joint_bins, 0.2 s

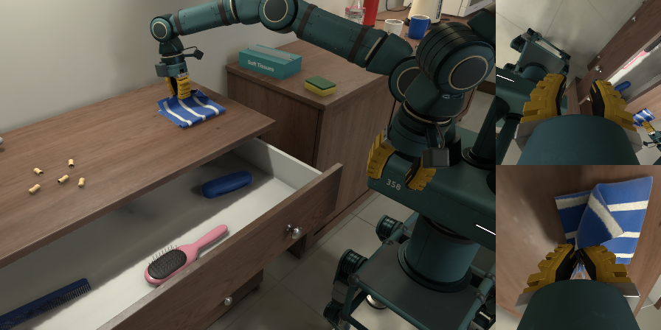R joints 72 49 16 42 -16 82 -61, 316 -770 861, 0 20 -98, 0 98 20, 1. L joints -39 23 -6 114 -10 50 69, 419 -40 1007, 0 -15 -99, 48 -87 13, 37. Torso joints 27. Camera 917 136 1365, -57 -58 -59, -72 70 1

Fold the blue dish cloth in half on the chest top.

126 147 128 97 130 149 122 4 128 128 128 128 128 128 128 102 128
